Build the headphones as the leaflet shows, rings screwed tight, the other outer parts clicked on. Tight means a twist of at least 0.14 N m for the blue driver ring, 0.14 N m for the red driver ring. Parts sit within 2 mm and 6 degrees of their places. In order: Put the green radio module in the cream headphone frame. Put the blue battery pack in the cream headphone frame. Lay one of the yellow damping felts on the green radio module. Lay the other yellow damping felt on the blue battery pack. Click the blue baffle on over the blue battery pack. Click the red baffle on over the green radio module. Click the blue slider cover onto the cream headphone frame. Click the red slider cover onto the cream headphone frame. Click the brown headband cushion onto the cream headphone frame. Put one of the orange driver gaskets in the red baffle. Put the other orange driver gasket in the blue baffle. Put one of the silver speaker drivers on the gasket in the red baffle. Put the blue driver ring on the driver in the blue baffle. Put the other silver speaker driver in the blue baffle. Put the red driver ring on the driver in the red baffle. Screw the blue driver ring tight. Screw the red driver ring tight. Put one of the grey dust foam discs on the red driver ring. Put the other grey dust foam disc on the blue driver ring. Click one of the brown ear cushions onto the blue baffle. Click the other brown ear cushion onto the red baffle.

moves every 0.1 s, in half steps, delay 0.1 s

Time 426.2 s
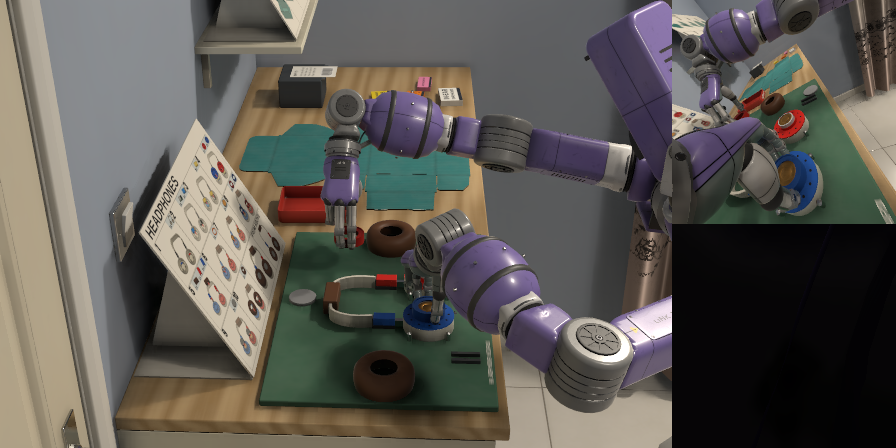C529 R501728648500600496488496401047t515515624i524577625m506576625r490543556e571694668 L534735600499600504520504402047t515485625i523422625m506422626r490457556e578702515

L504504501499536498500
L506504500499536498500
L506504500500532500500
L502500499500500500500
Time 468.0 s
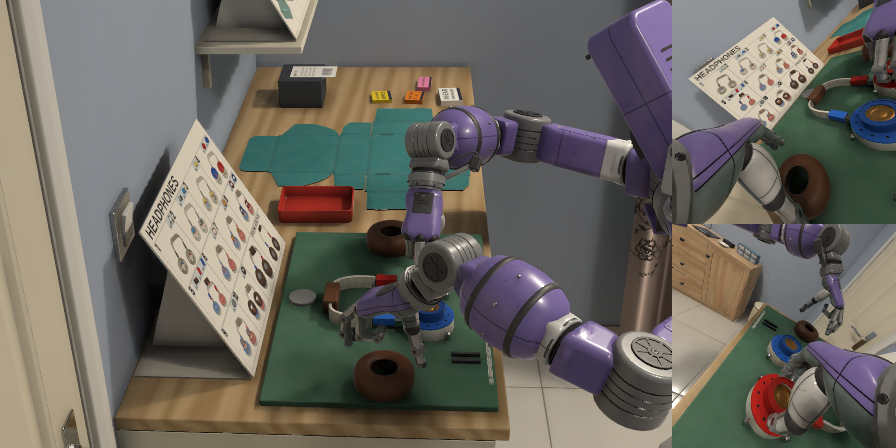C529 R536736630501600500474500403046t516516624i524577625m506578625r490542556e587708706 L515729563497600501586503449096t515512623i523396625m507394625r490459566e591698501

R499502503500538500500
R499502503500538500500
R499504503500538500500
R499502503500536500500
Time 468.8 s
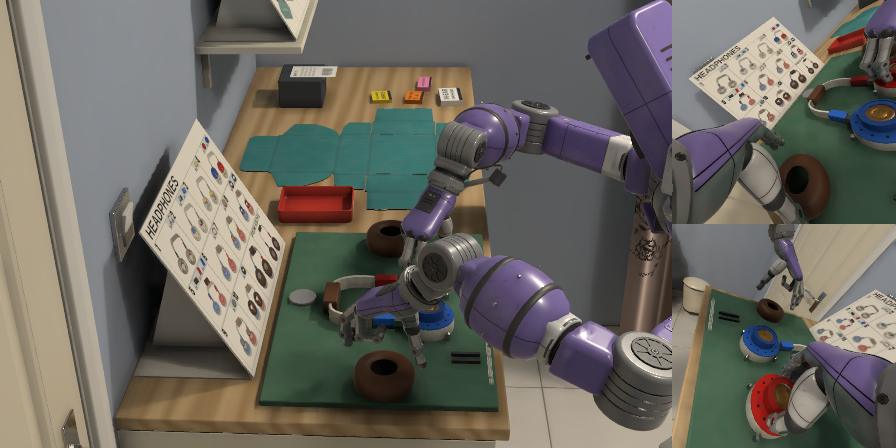C529 R536736630500600499429499430046t516516624i524577625m506578625r490542556e591705710 L515729563497600501586503449096t515512623i523396625m507394625r490459566e591698501

R499502503502538499500
R499502503502536499500
R499502503502538499500
R499504503500538500500
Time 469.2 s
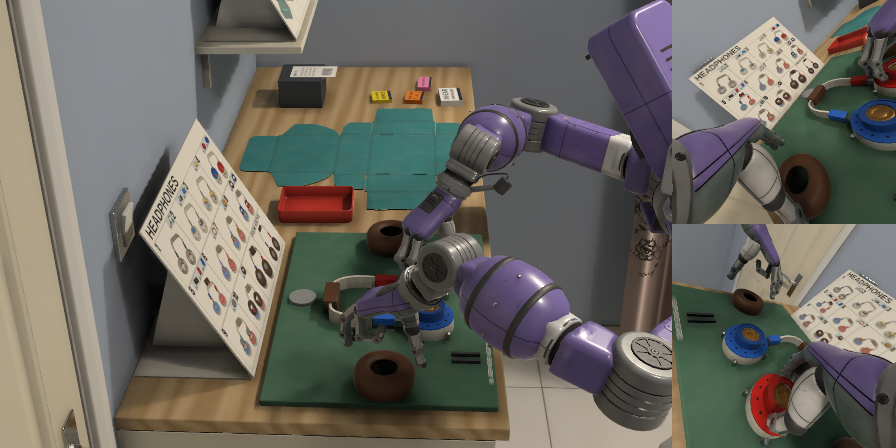C529 R536736630500600499413499451046t516516624i524577625m506578625r490542556e590704709 L515729563497600501586503449096t515512623i523396625m507394625r490459566e591698501

R499504503500538500500t499516498r500501500
R499502503500538500500
R499502503502538499500
R499504503502538499500
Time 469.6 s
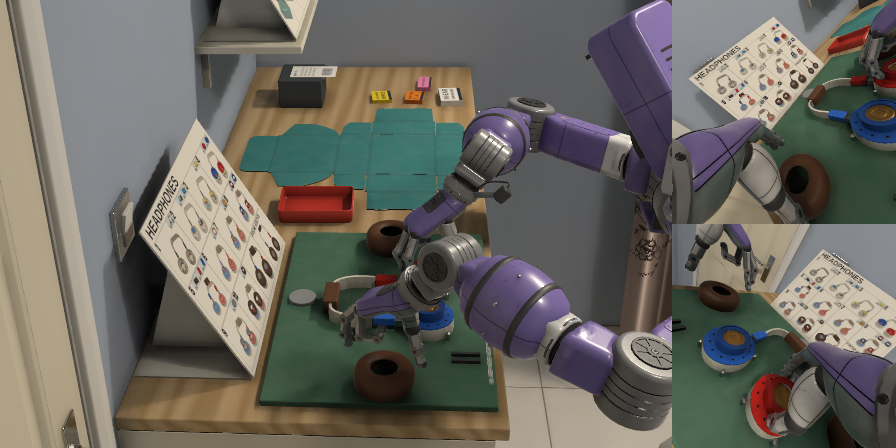C529 R536736630500600498403499477047t516515624i524577625m506578625r490543556e588703707 L515729563497600501586503449096t515512623i523396625m507394625r490459566e591698501

R501504502502536499500
R501502502500538500500
R501502502500538500500
R501504502502538499500
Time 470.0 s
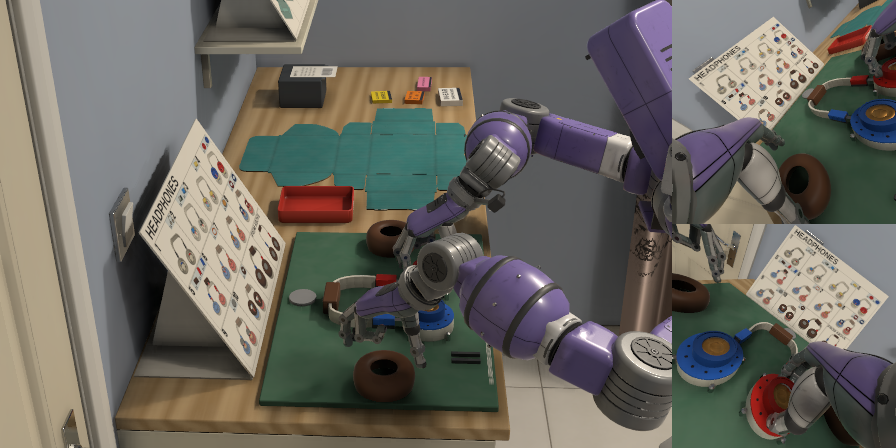C529 R536736630499600498400499503046t516515625i524577625m506577625r490543556e585701702 L515729563497600501586503449096t515512623i523396625m507394625r490459566e591698501

R501502502502538499500
R501502502502538499500
R501504502500536500500
R501504502500536500500
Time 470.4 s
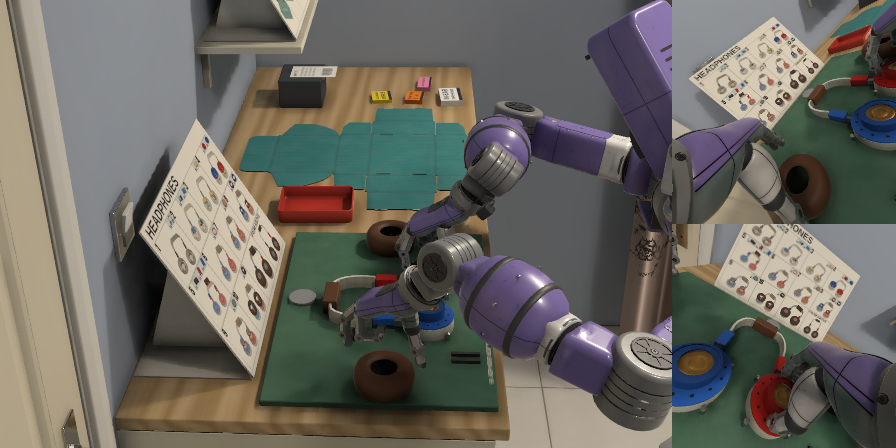C529 R536736630499600499405499530046t516515625i524577625m506577625r490543556e581700696 L515729563497600501586503449096t515512623i523396625m507394625r490459566e591698501

R501502502501538497500
R501502502501538497500
R503504501502536499500
R503504501500532500500
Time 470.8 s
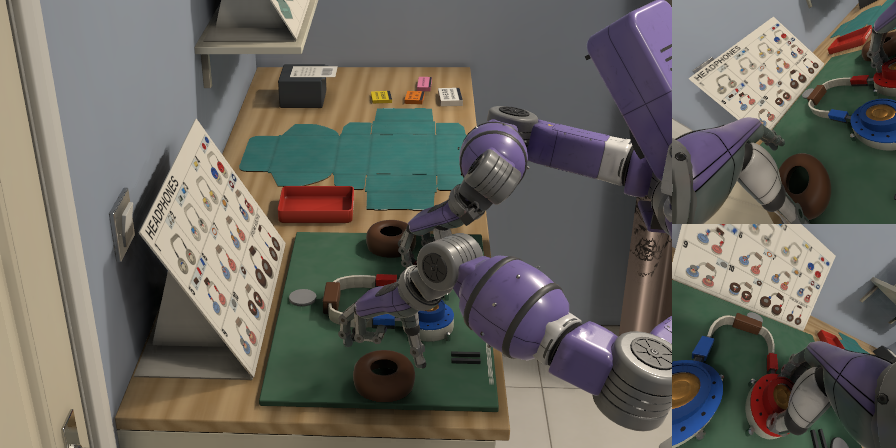C529 R536736630499600499416500554046t516515625i524577625m506577625r490543556e578700690 L515730563497600501586503449096t515512623i523396625m507394625r490459566e591698501

hold
hold
R501502502
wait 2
R500500500500500500500t499510498i499495499m500495499
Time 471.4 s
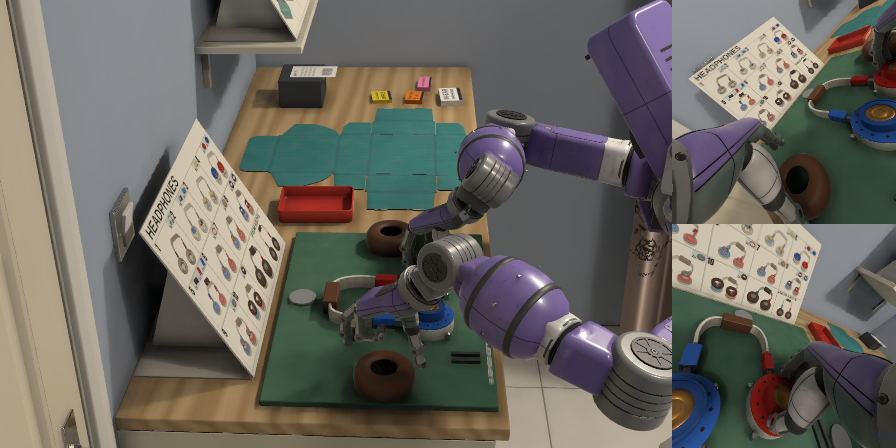C529 R536736630499600499422500563046t516515625i524577625m506577625r490543556e576700687 L515729563497600501586503449096t515512623i523396625m507394625r490459566e591698501

R501500502t500502500i500499500m500499500e501494502
Rt500499500i500501500m500501500 Le500500500
R503502501t500499500i500502500m500502500
Rt500498500i500502500m500502500
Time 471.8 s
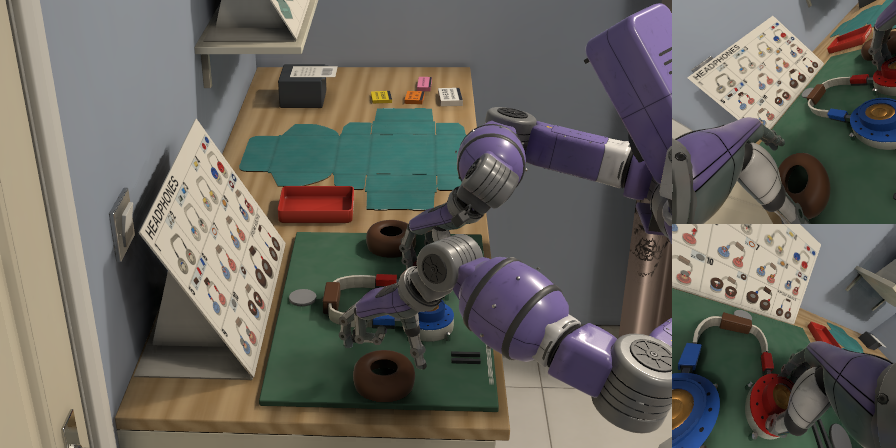C529 R536736631498600499423499563050t516513625i525578625m506578625r490543556e576699687 L515729563497600501586503449096t515512623i523396625m507394625r490459566e590699501

Rt500498500i500503500m500503500
R500500500t499493500i500508500m500508500r500499503
Rt499491500i499507500m500510500r500499505
Rm500509500r500499505
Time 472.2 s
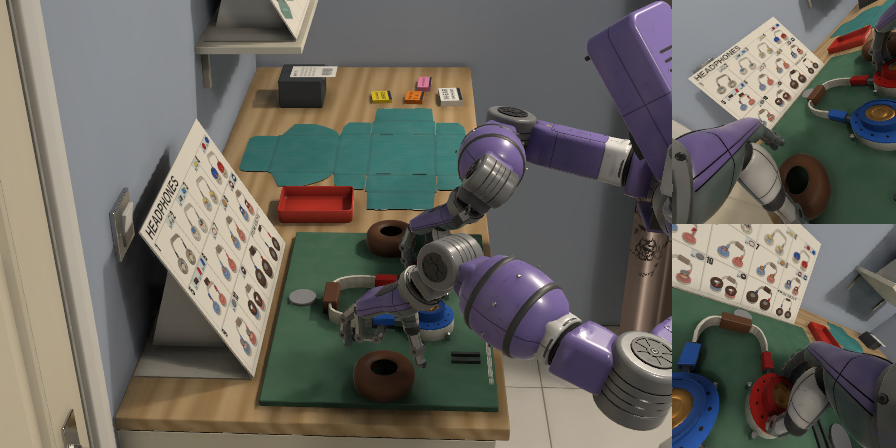C529 R536736631499600499423500563058t516510625i525584626m506583625r490543557e576699687 L515730563497600501586503449096t515512623i523396625m507394625r490459566e591698501

Rt499497500m501506500r500499505
Rt500501500m501502500r500499504
Rt500502500m500498500r500498504e502488499
R500498500502494499500t500502500m500497500e504476507
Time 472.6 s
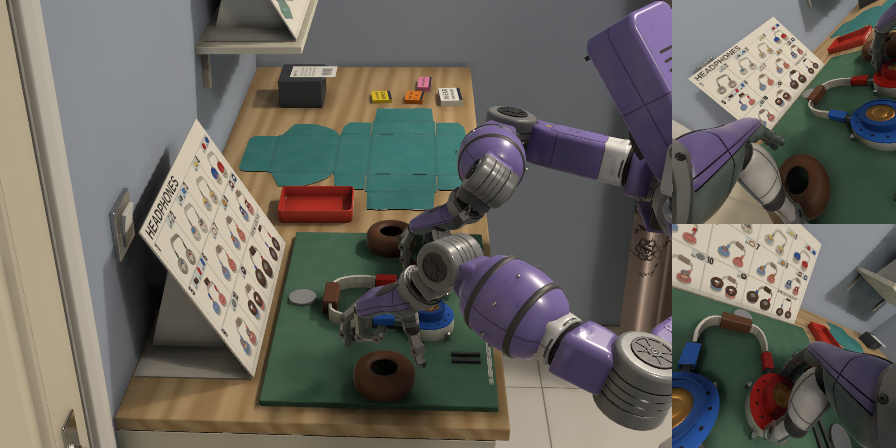C529 R536736631499600499422500563068t515505625i524586625m507590625r490541564e576699687 L515729563497600501586503449096t515512623i523396625m507394625r490459566e591698501

R500498500500480500500m500497500e514464516
R501500502500466500500r500500501e521464531
R500496500500460500500e524468534
R500498500500460500500
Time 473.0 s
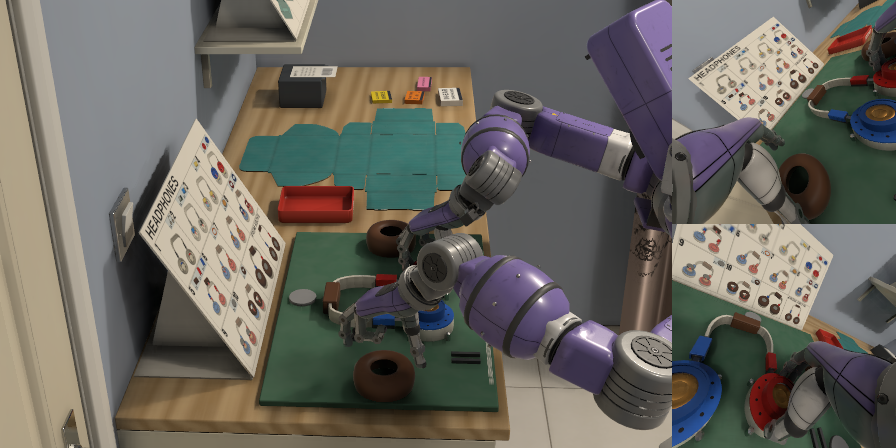C529 R536736631499600500413499549065t515507625i524586625m507587625r490540566e579693690 L515729563497600501586503449096t515512623i523396625m507394625r490459566e591698501

R503502501499462498500
R500498500498460501500
R500502500500462500500
R500500500500460500500
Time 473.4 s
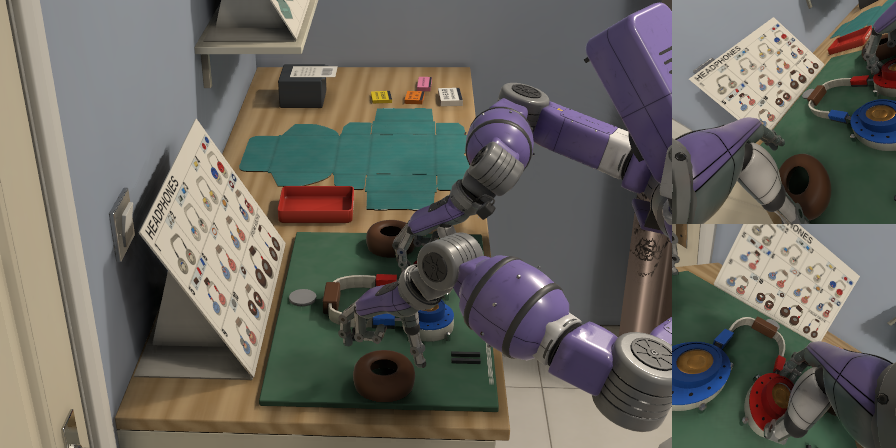C529 R536736631499600499403499523065t515507625i524586625m507587625r490540566e583692697 L515729563497600501586503449096t515512623i523396625m507394625r490459566e591699501

R500498500500462500500
R500498500498460501500
R500500500497460499500
R500500500499462498500
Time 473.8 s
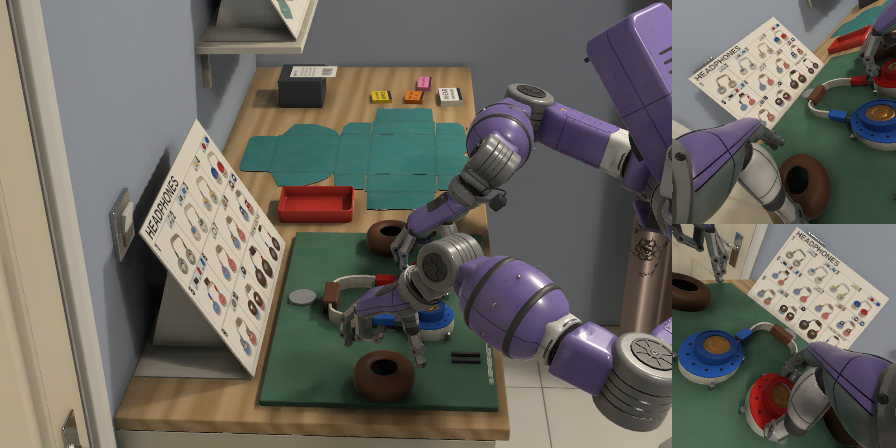C529 R536735631499600499400499494065t515507625i524586625m507587625r490540566e586695703 L515729563497600501586503449096t515512623i523396625m507394625r490459566e591699501

R498498501500462500500
R500498500500462500500
R500500500500462500500
R500500500500460500500
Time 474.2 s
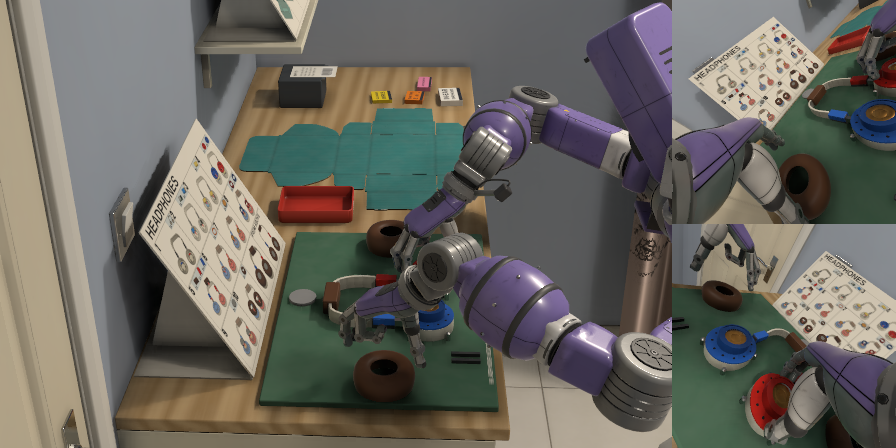C529 R536735631500600499405500467065t515507625i524586625m507587625r490540566e589698708 L515729563497600501586503449096t515512623i523396625m507394625r490459566e590699501

R500500500498460501500
R500500500498460501500e510506511
R498500501500462500500
R499500498500462500500
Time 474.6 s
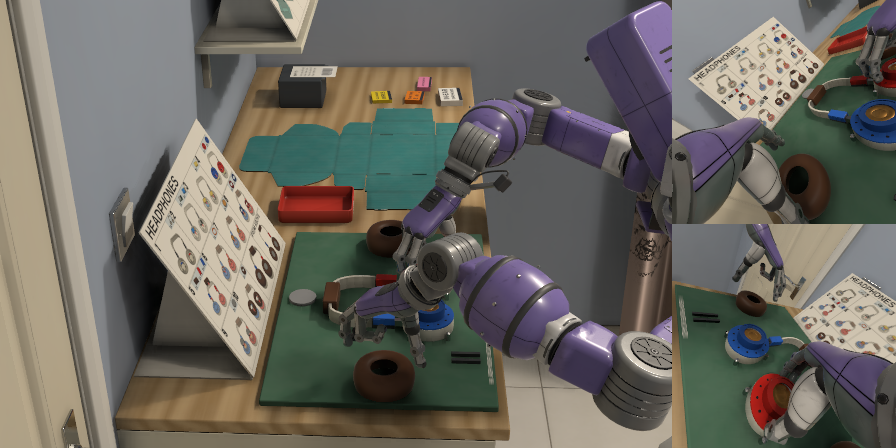C529 R536735631500600499419499442065t515507625i524586625m507587625r490540566e592700710 L515729563497600501586503449096t515512623i523396625m507394625r490459566e591698501

R502502499499462498500
R500498500500462500500
R500500500500460500500
R499500498500460500500
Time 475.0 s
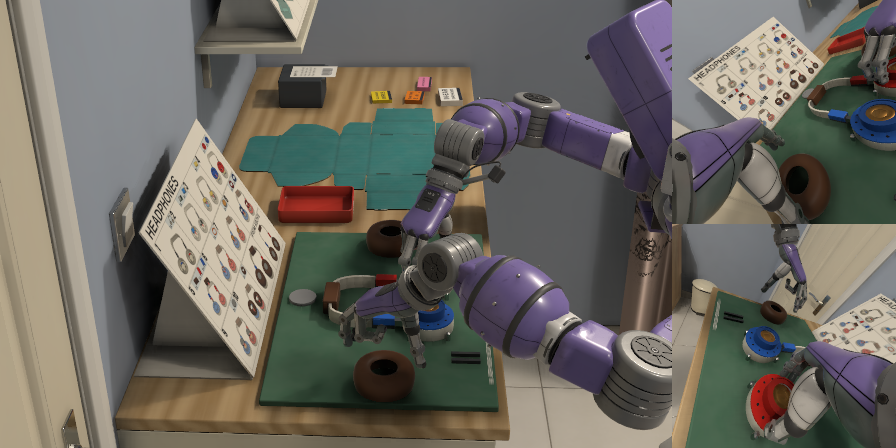C529 R536735630500600499437499422065t515507625i524586625m507587625r490540566e592702711 L515729563497600501586503449096t515512623i523396625m507394625r490459566e591698501

R499500498500460500500
R500500500500462500500
R500500500500460500500
R500500500500460500500e486504484
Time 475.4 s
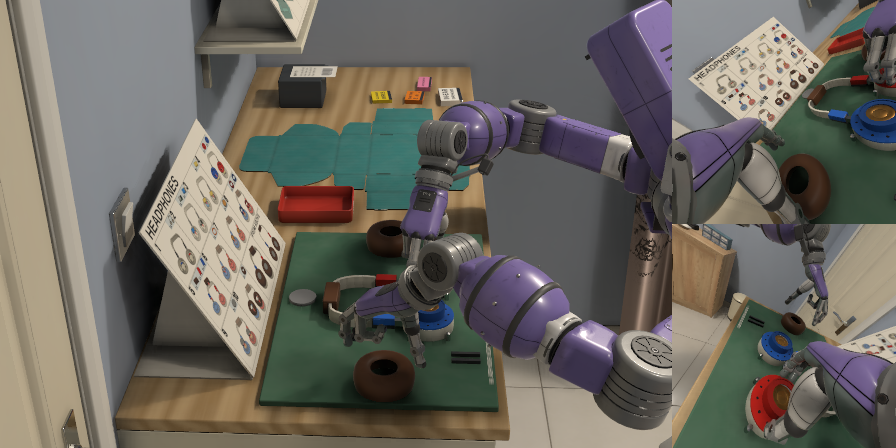C529 R536735630501600499462499407065t515507625i524586625m507587625r490540566e590704709 L515729563497600501586503449096t515512623i523396625m507394625r490459566e591698501

R498500501500462500500
R500498500500462500500
R500500500500462500500
R499500498500460500500
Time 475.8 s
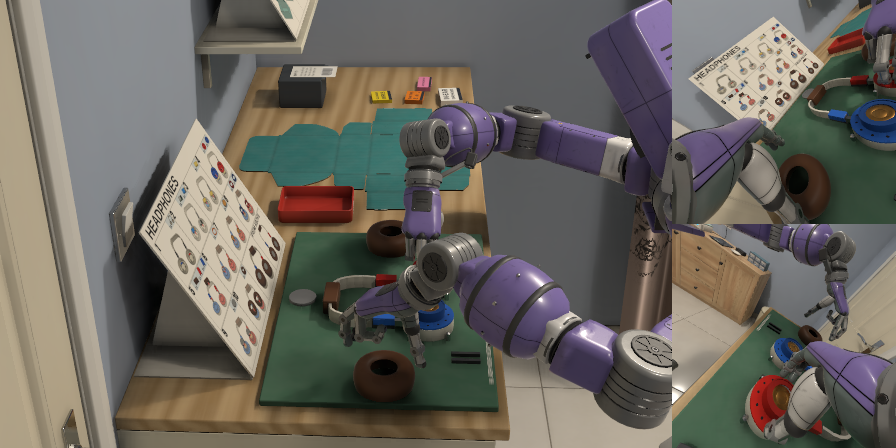C529 R536735630501600499490499401065t515507625i524586625m507587625r490540566e587706705 L515729563497600501586503449096t515512623i523396625m507394625r490459566e591698501

R499500498502462499500
R500498500502462499500
R500498500500460500500
R500500500500466500500
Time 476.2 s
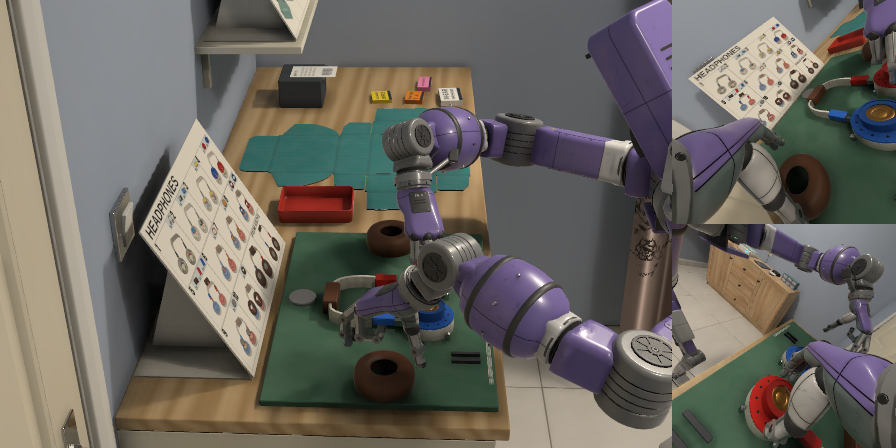C529 R536735630501600500518499402065t515507625i524586625m507587625r490540566e582707699 L515729563497600501586503449096t515512623i523396625m507394625r490459566e591698501

R502500499500482500500
hold
hold
hold
hold
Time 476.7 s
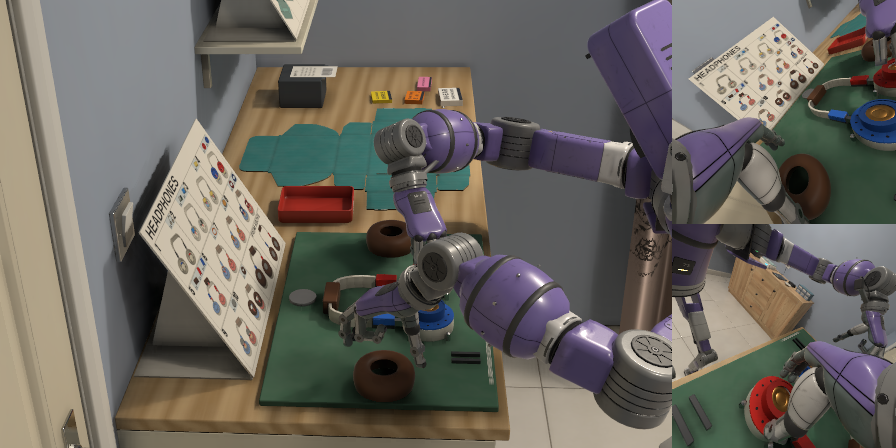C529 R536735630501600499529499404065t515507625i524586625m507587625r490540566e580707696 L515729563497600501586503449096t515512623i523396625m507394625r490459566e591698501

Rt500504500i500496500m500496500
Ri500495500m500495500
Rt500504500i500495500m500495500
Rt500504500i500495500m500495500
Rt500504500i500495500m500495500
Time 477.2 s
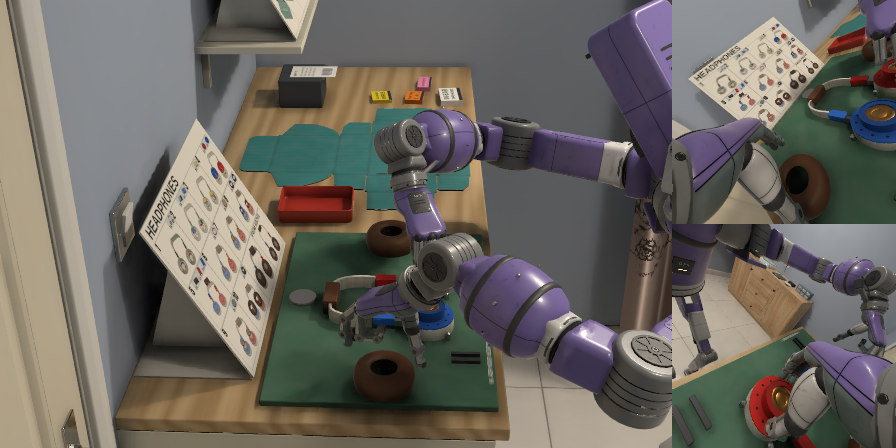C529 R536735630501600499529499404056t515510625i524582625m507582625r490540566e580707696 L515729563497600501586503449096t515512623i523396625m507394625r490459566e591698501

Rt500504500i500495500m500495500
Rt500499500i500495500m500495500
Ri500495500m499500500
Rt500505500i500498500m500499500
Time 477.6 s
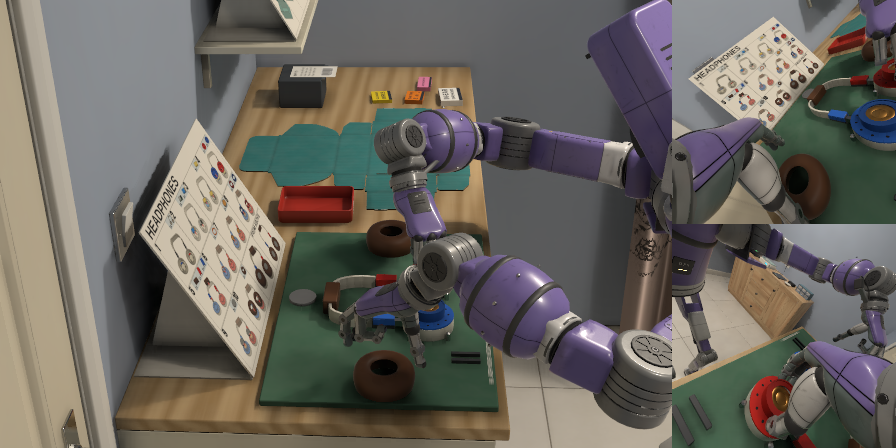C529 R536735630501600499529499404050t515512625i524577626m507577625r490540566e580707696 L515729563497600501586503449096t515512623i523396625m507394625r490459566e591698501

R498502501t500513499i499497499m500496499r500500497
Rt501518498i499493499m500493499
R500504500t500516498i499492499m500493498r500500497
Rt500516498i499489499m500491498r500500497
Rr500500497
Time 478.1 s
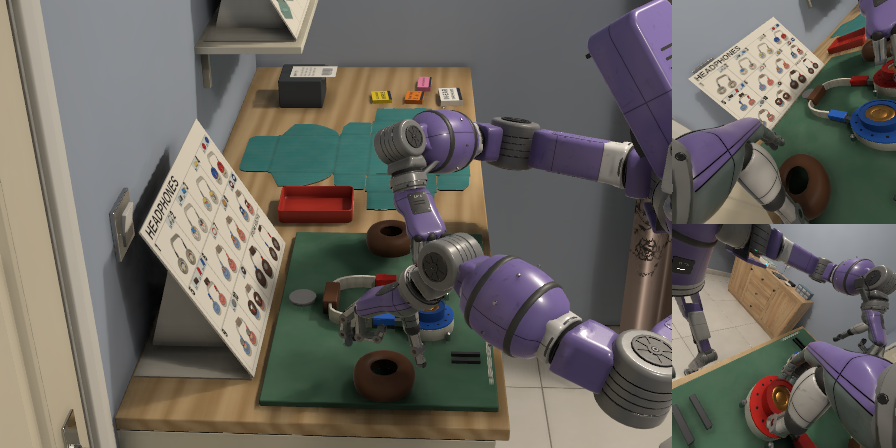C529 R536735630501600499529499404047t516514625i524576625m506577625r490540563e580707696 L515729563497600501586503449096t515512623i523396625m507394625r490459566e591698501

Rr500500497
Rr500500497
hold
R500502500i499491498r500501497
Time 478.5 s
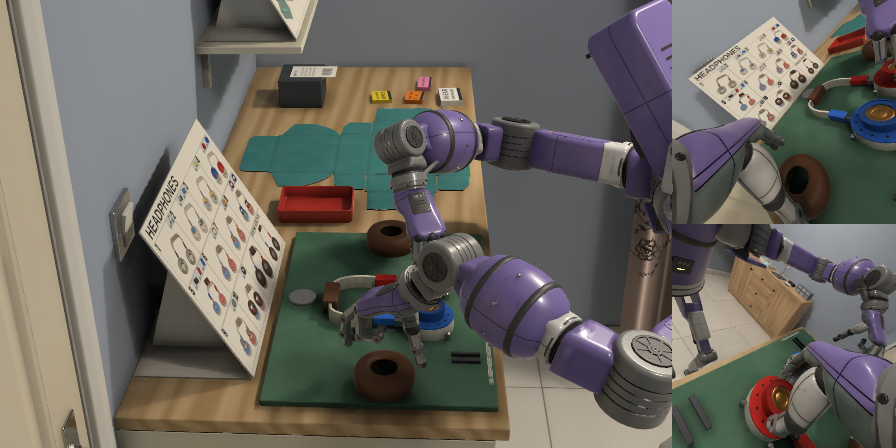C529 R536735630501600499529499404047t515514625i524575626m507576625r490540559e580707696 L515729563497600501586503449096t515512623i523396625m507394625r490459566e591698501

R500502500500504500500
R498502501500518500500
R498502501500530500500t501517497r500501499
R498502501500534500500
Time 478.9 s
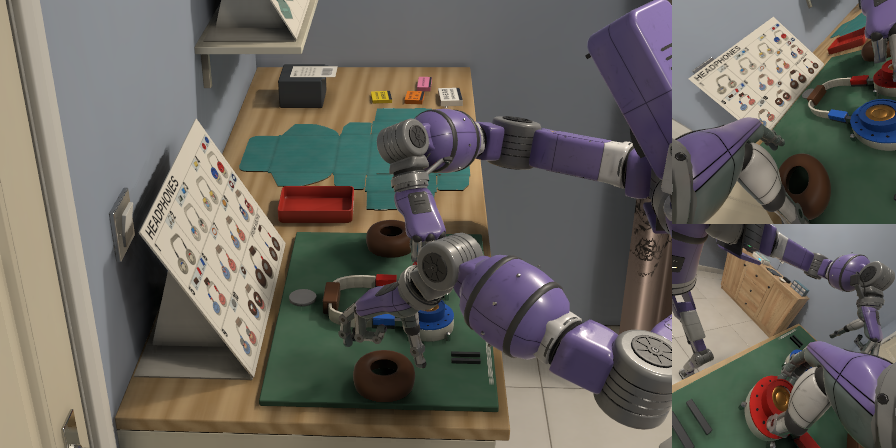C529 R536735630501600500521499402047t515514625i524575625m507576625r490541557e581707697 L515729563497600501586503449096t515512623i523396625m507394625r490459566e591698501

R498502501500536500500
R498500501500536500500r499501499
R498500501500536500500
R498502501500534500500
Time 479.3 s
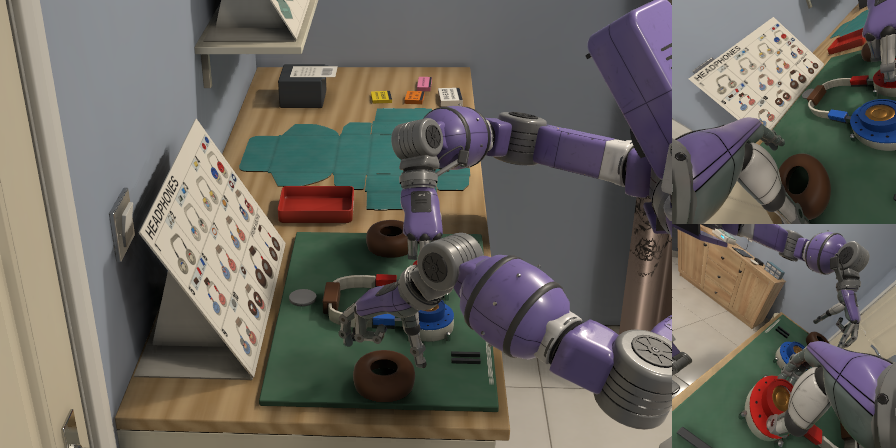C529 R536735630501600500496500400047t515514624i524575625m507576625r490543556e584707702 L515729563497600501586503449096t515512623i523396625m507394625r490459566e591698501

R499502503500536500500
R499502503500536500500
R499500503500536500500
R501502502500534500500
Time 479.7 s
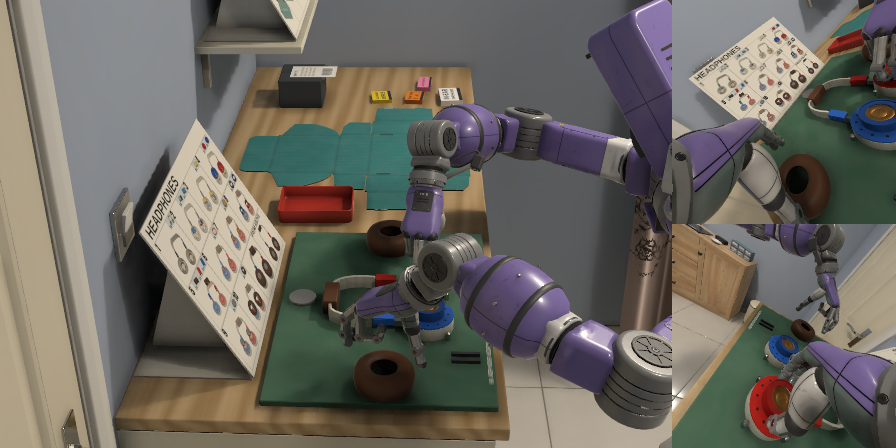C529 R536735630501600499471500404047t515514624i524576625m507576625r489543555e587707706 L515729563497600501586503449096t515512623i523396625m507394625r490459566e591698501

R501502502500534500500
R501502502500536500500
R501502502500536500500
R501502502500536500500
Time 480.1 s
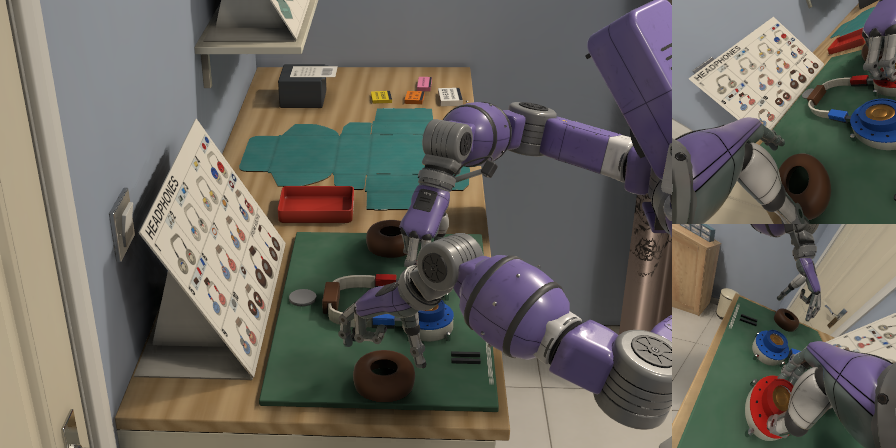C529 R536735630501600499448499415047t515514624i524576625m507577625r489543555e590706709 L515729563497600501586503449096t515512623i523396625m507394625r490459566e591698501

R501502502500536500500
R501502502500536500500
R501502502502534499500
R501502502502534499500
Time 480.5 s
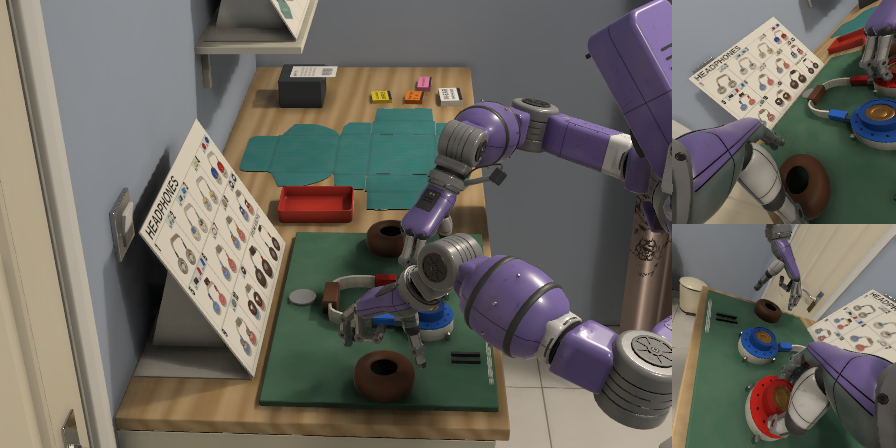C529 R536735630500600498428499431047t515514624i524576625m507577625r489543555e591704710 L515729563497600501586503449096t515512623i523396625m507394625r490459566e591698501

R501502502502536499500
R501502502500536500500
R501502502500534500500
R501502502500534500500t503516498m499491498
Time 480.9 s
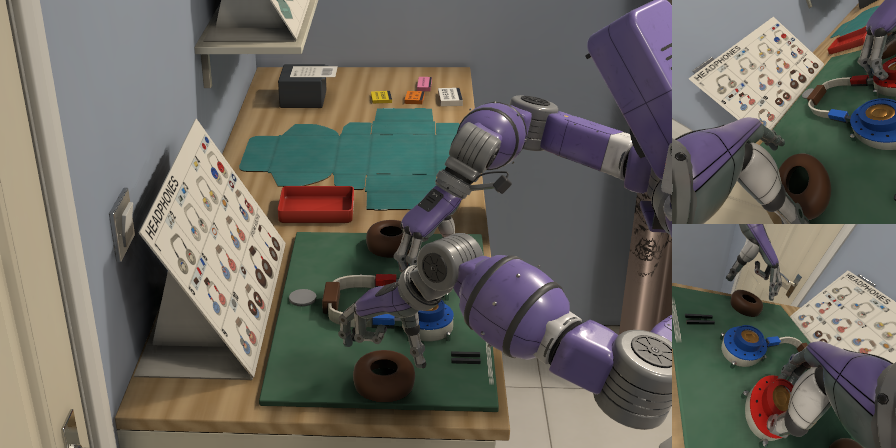C529 R536735630500600498413499451047t515514624i524576625m507577625r489543555e590703709 L515729563497600501586503449096t515512623i523396625m507394625r490459566e591698501

R501502502502536499500
R503502501502536499500
R503502501500536500500
R503502501499536498500
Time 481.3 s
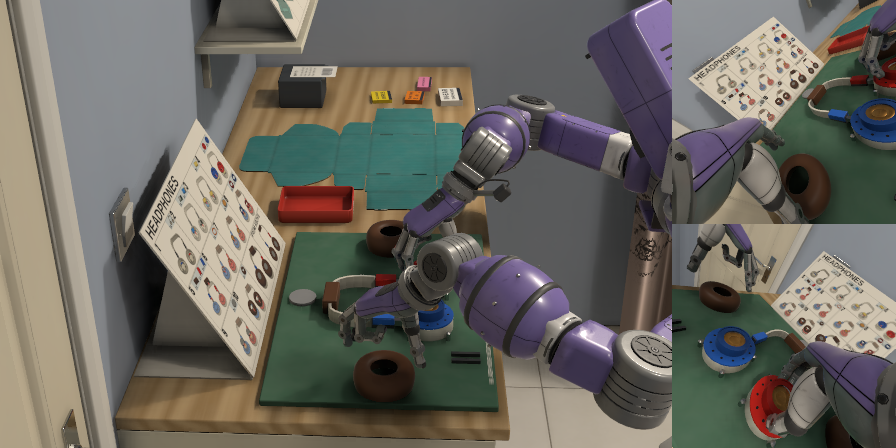C529 R536735630499600499403499475046t517515624i524576625m506577625r489543555e588701707 L515730563497600501586503449096t515512623i523396625m507394625r490459566e591698501

R503502501501534497500
R502502499502534499500t500515498
R502502499502536499500
R503502501500536500500
